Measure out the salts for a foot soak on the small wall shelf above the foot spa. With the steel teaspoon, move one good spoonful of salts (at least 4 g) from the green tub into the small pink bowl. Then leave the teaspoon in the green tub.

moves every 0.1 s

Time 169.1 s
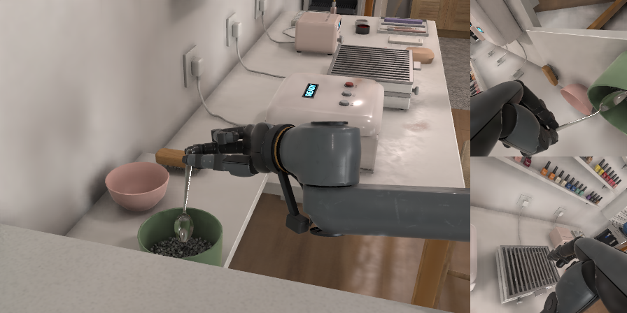C529 R618546547501600501453500588096t517487622i529606624m506607625r482607621e719510532 L484590414402512514483467407000t516460623i524447625m506447623r486457556e608571357

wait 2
L500499500
hold
L500500500
L500504500
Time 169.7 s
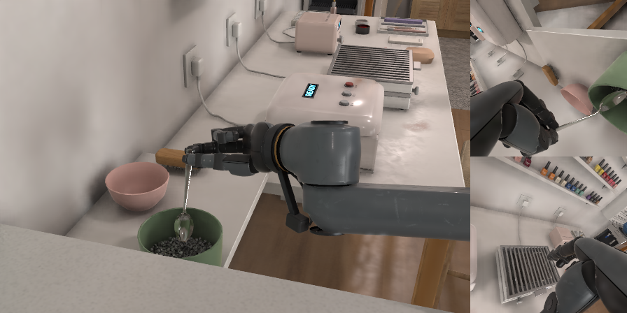C529 R618546547501600501453500588096t517487622i529606624m506607625r482607621e719510532 L484590415402512514483467407000t516460623i524447625m506447623r486457556e608571357

L500508500500501499500
L500510499
L500510498499500499500i499513494m500506497
L501510497499500498500
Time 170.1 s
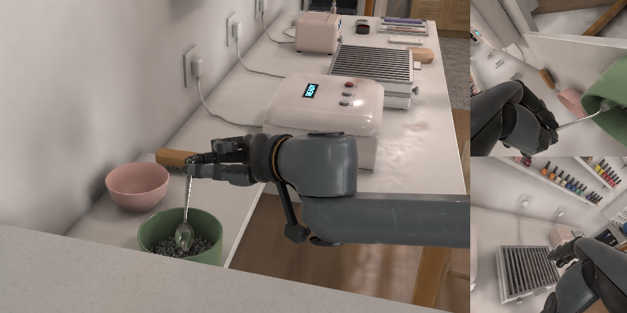C529 R618546547501600501453500588096t517487622i529606624m506607625r482607621e719510532 L484594414402513515481466408000t516460623i524447625m506447624r486457556e608572359

L501508497
L501506496497501500500
L501504496494501500500
L500503496493501501500
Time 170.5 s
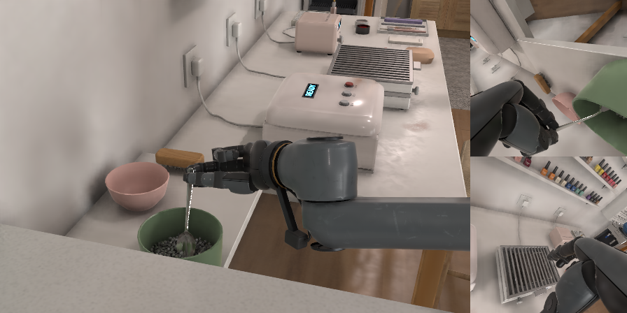C529 R618546547501600501453500588096t517487622i529606624m506607625r482607621e719510532 L484597413402515515480461410000t516460623i524447625m506447624r486457556e608572358

L500504496493501501500
L500504496493500501500
L500504497493500501500
L500504496493501501500
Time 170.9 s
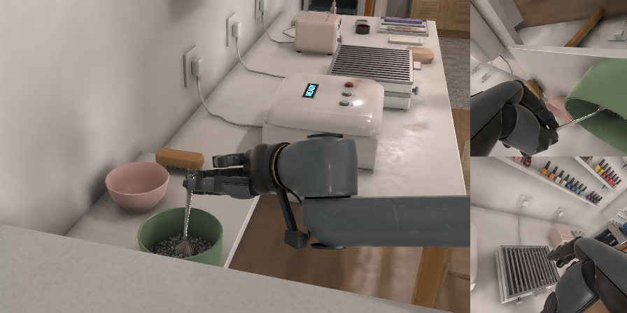C529 R618546547501600501453500588096t517487622i529606624m506607625r482607621e719510532 L484599411402514515480451415000t516460623i524447625m506447623r486457556e607569357

L500504495494501501500
L500503495494501501500
L499503495494501501500
L500504495494501500500
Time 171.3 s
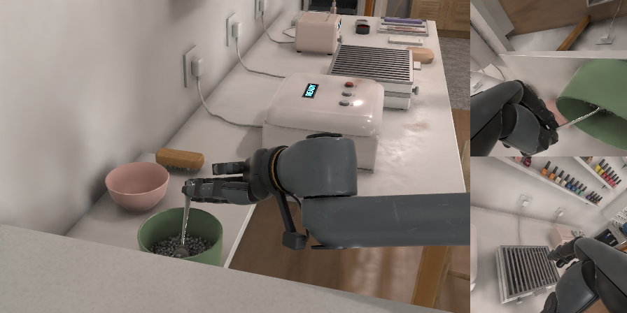C529 R618546547501600501453500588096t517487622i529606624m506607625r482607621e719510532 L483601409402514515480444420000t517460623i524447625m506447623r486457556e607567356

L501504496493502500500
L503505499490502501500
L504506502487502502500
L505504504487502502500
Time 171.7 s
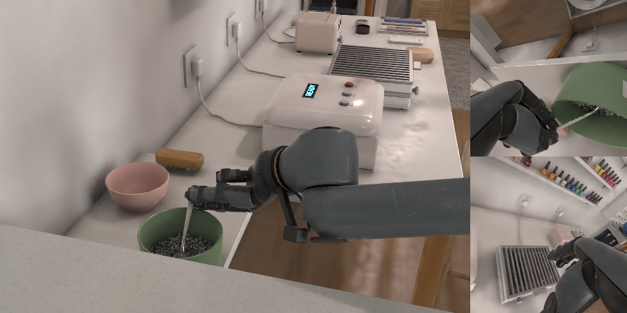C529 R618546547501600501453500588096t517487622i529606624m506607625r482607621e719510532 L485603409402514516479431431000t517460623i524447625m506447623r486457556e605561355

L505502505488502502500
L504501506488502503500i499514494m500504498
L503501506487502503500
L502502506488502504500
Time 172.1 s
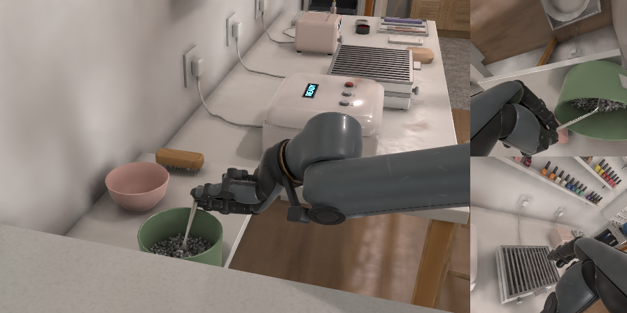C529 R618546547501600501453500588096t517487622i529606624m506607625r482607621e719510532 L486604412402512516481418446000t517460623i524447625m506447623r486457556e602551355

L501502505488503504500
L501503504488503504500
L501502504487503505500
L502502503486505506500
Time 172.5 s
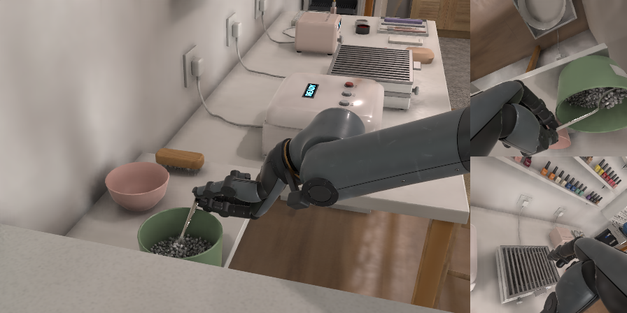C529 R618546547501600501453499588096t517487622i529606624m506607625r482607621e719510532 L487605414402508519486408463000t517460623i524447625m506447623r486457556e598540358

L503502502486506506500e490475512
L504503501487505505500e490472515
L505503502487505504500e490478514
L505503502487506504500e495489508
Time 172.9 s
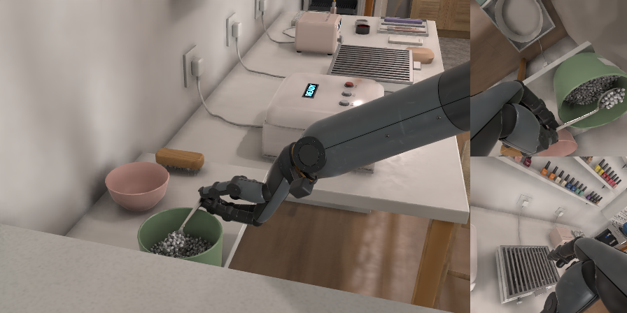C529 R618546547501600501453500588096t517487622i529606624m506607625r482607621e719510532 L489606415404504527491402483000t517460623i524447625m506447623r486457556e594530364

L503502499486506506500
L503502497486505507500
L503501498488504506500e508522487
L502501499492503504500
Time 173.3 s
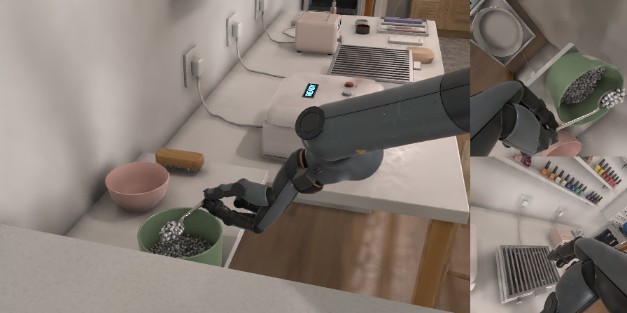C529 R618546547501600501453500588096t517487622i529606624m506607625r482607621e719510532 L491608415406501534500400502000t517460623i524447625m506447623r486457556e595534361

L501501500496502502500
hold
hold
hold
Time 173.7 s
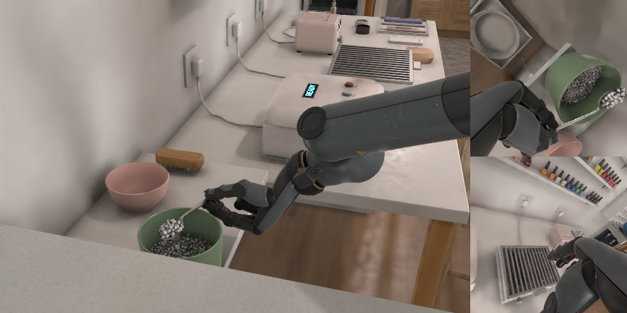C529 R618546547501600501453500588096t517487622i529606624m506607625r482607621e719510532 L491608415406501535501400504000t517460623i524447625m506447623r486457556e596536360

hold
hold
L500499503t503483494i499515494m500504499e500506499
L499499507500501500500e499507500
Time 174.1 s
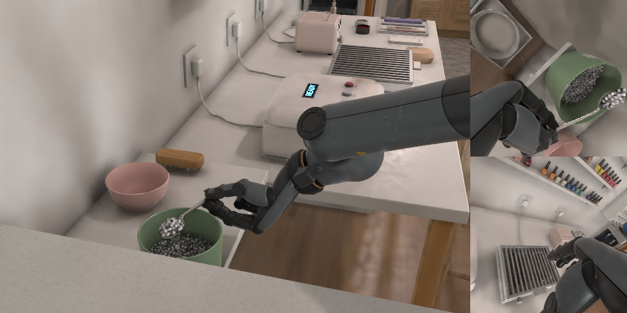C529 R618546547501600501453500588096t517487622i529606624m506607625r482607621e719510532 L491608416406501535501400504000t517460623i524447625m506446624r486457556e596537360

L498499512500503500500e499507501
L498499517499504500500e496509503
L497499521499504500500e495510505
L495499523499504501500
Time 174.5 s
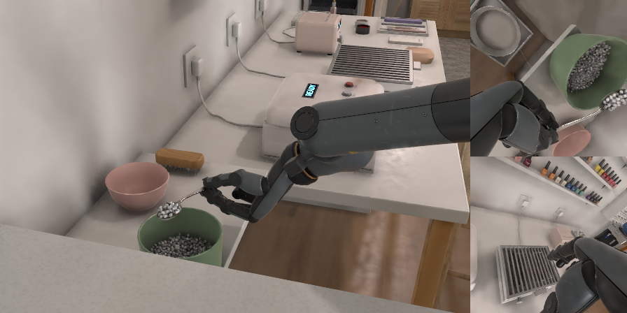C529 R618546547501600501453500588096t517487622i529606624m506607625r482607621e719510532 L490607424408501540501400505000t517460623i524447625m506446624r486457556e595540361

L494498524499503501500
L494498524500503500500
L493498524
L492497524499502500500
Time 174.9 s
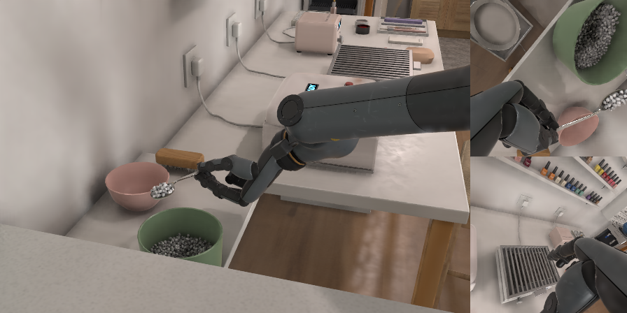C529 R618546547500600501453499588096t517487622i529606624m506607625r482607621e719510532 L487606435410500544502400505000t517460623i524447625m506446624r486457556e590542367

L491497525
L490497524
L490498524
L490498524500499500500
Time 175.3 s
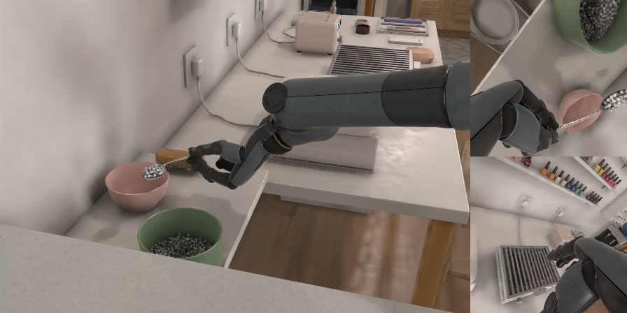C529 R618546547500600501453499588096t517487622i529606624m506607625r482607621e719510532 L482605446410501544502400506000t517460623i524447625m506446624r486457556e586547374

L489498524500498500500
L489498524
L489498523500498499500
L490498522500498499500e492511522
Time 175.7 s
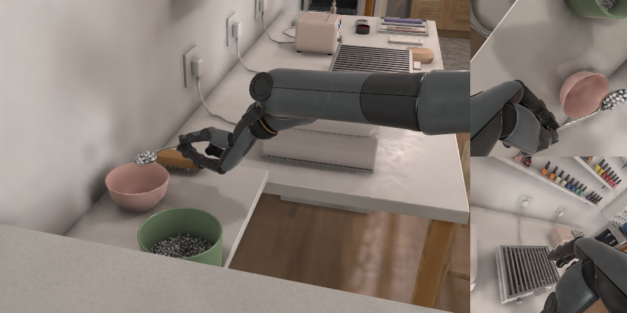C529 R618546547501600501453499588096t517487622i529606624m506607625r482607621e719510532 L477605457409501542501400506000t517460623i524447625m506446624r486457556e582554382

L490498520500498500500e492506522
L490498518500497500500e493505521
L493498514
L495498509500499500500
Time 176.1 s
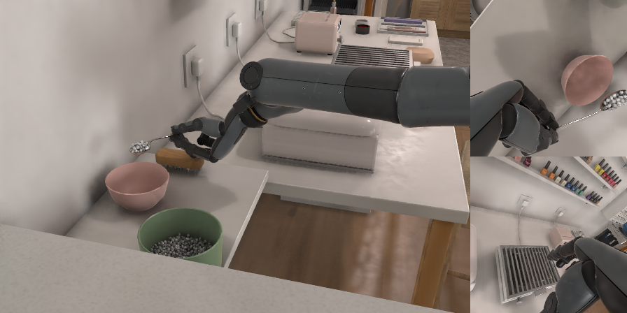C529 R618546548501600501453500588096t517487622i529606624m506607625r482607621e719510532 L474604464408502539501400506000t517460623i524447625m506447624r486457556e580557391

L498500504500499500500
hold
L500499500
hold
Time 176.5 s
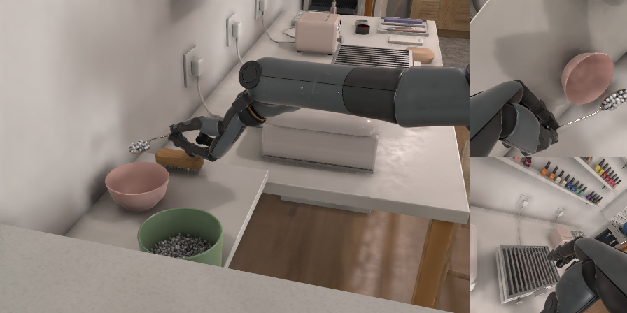C529 R618546547501600501453500588096t517487622i529606624m506607625r482607621e719510532 L473604465408502538501400506000t517460623i524447625m506446624r486457556e579558393

hold
hold
hold
hold
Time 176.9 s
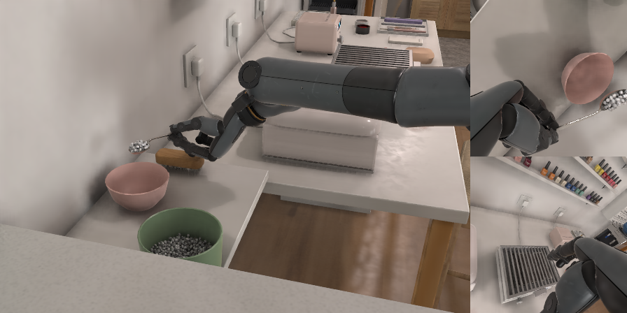C529 R618546547501600501453500588096t517487622i529606624m506607625r482607621e719510532 L473604465408502538501400506000t517460623i524447625m506446624r486457556e579558393

hold
L500501502504500498500
L500503504509500496500
L500504506512500494500
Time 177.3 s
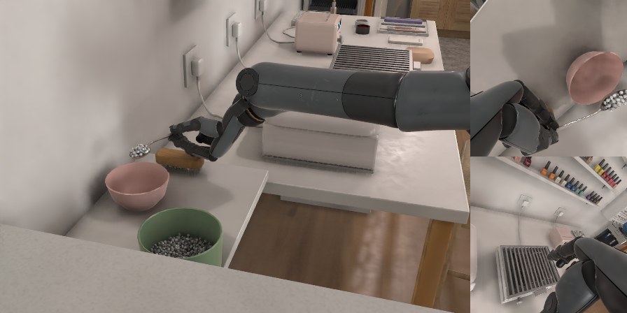C529 R618546547501600501453500588096t517487622i529606624m506607625r482607621e719510532 L473605466408502538496400497000t517460623i524447625m506446624r486457556e580559393

L500504506514500493500
L499501505516500493500
L499499503516499493500
L498496502516499493500
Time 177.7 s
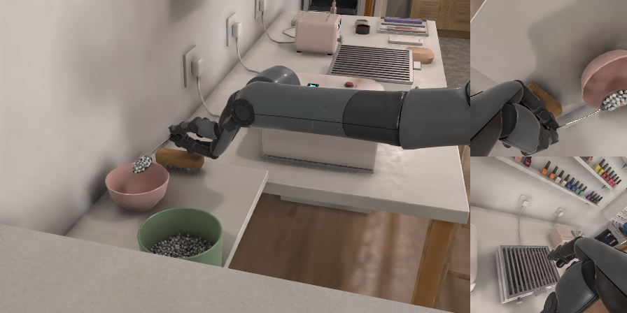C529 R618546547501600501453500588096t517487622i529606624m506607625r482607621e719510532 L472605468408504538485405473000t517460623i524447625m506446624r486457556e581564393

L498494501516500493500
L498491498516500492500
L497489497516500493500
L497488496516500493500
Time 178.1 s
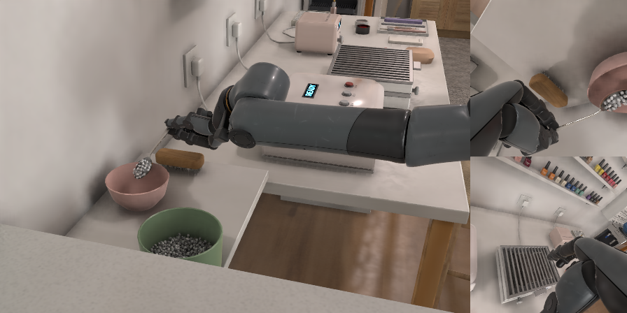C529 R618546547501600501453500588096t517487622i529606624m506607625r482607621e719510532 L471601467408506539473417451000t517460623i524447625m506446624r486457556e583569394

L497489495516499493500
L496488494516499493500
L495488492516500493500
L495489492516500493500
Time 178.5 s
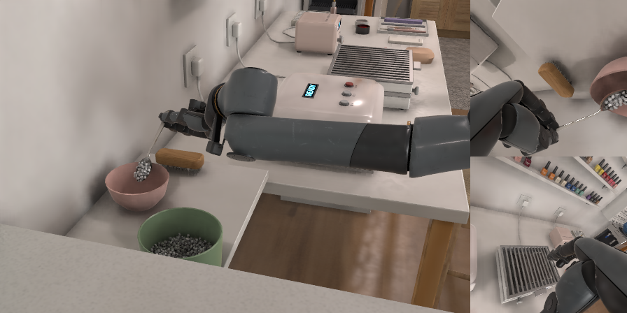C529 R618546547501600501453500588096t517487622i529606624m506607625r482607621e719510532 L469596463409508540465435433000t517460623i524447625m506446624r486457556e584572396

L495489491515499493500
L495489490515499492500
L495490489516499492500
L495491489515499493500t503484494i499515493m500505497
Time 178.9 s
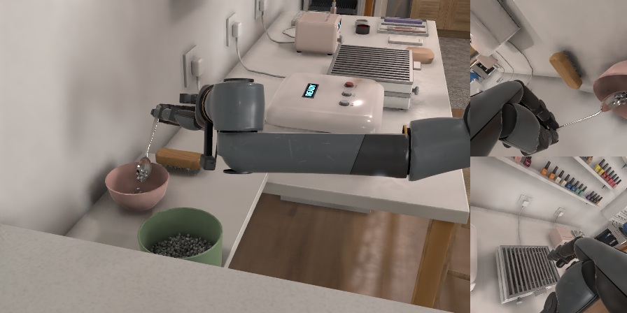C529 R618546547501600501453500588096t517487622i529606624m506607625r482607621e719510532 L466591458410510541459458419000t517460623i524448625m506446624r486457556e583573399

L496492489513500494500
L498495493508500497500
hold
hold
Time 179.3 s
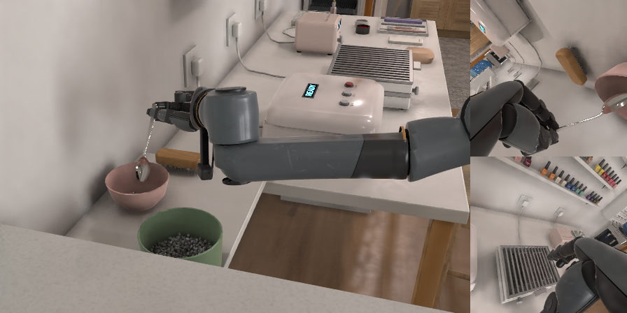C529 R618546547501600501453500588096t517487622i529606624m506607625r482607621e719510532 L465590456410509542457467416000t516461623i524448625m506446624r486457556e583572401

L500499500
hold
hold
hold
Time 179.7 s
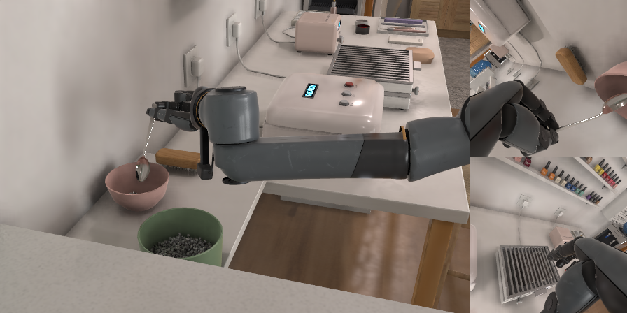C529 R618546547501600501453500588096t517487622i529606624m506607625r482607621e719510532 L465590456410509542457467416000t516461623i524448625m506446624r486457556e583572401

L499499499
hold
L500500500
hold
hold
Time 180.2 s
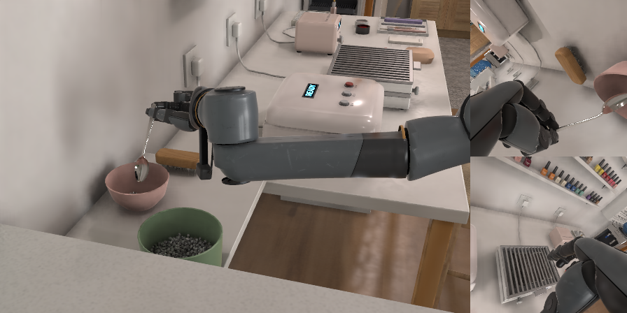C529 R618546547501600501453500588096t517487622i529606624m506607625r482607621e719510532 L465590456410509542457467416000t516461623i524448625m506446624r486457556e582572401

L501496502498499501500
L501493504494498503500
L502489506490498506500
L504486506488497507500
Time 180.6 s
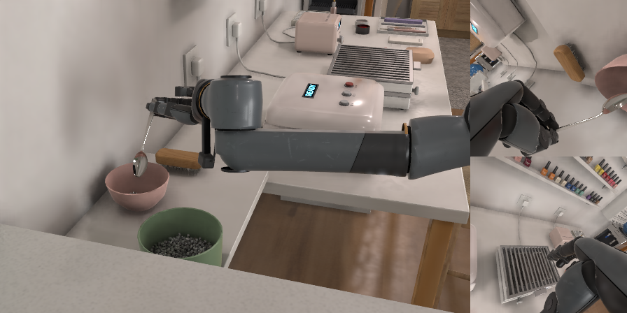C529 R618546547501600501453500588096t517487622i529606624m506607625r482607621e719510532 L465587457408508539461458418000t516461623i524448625m506446624r486457556e583572398

L507487500487497507500
L511491493489497507500
L517495481493498505500e513500468
L521498470496499502500e518502464
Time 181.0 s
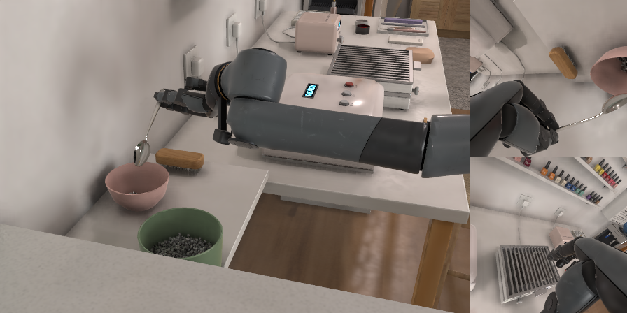C529 R618546548501600501453500588096t517487622i529606624m506607625r482607621e719510532 L470583454406505534470442424000t516461623i524448625m506446624r486457556e586570385

L523499465
L523499465499500500500
L521499466
L521500466499500501500
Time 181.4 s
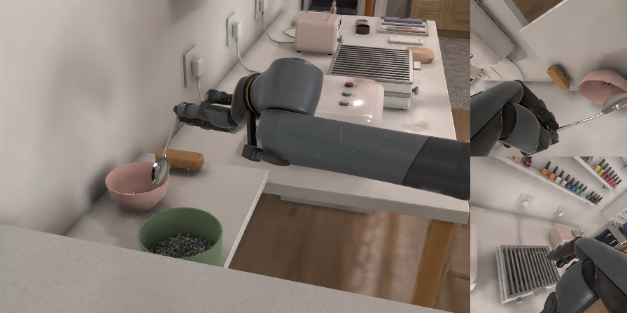C529 R618546547501600501453500588096t517487622i529606624m506607625r482607621e719510532 L480583439406505533471440426000t516461623i524448625m506446624r486457556e596570370

L521500466499499501500
L520500467
L517502469499498500500
L513506472499497501500
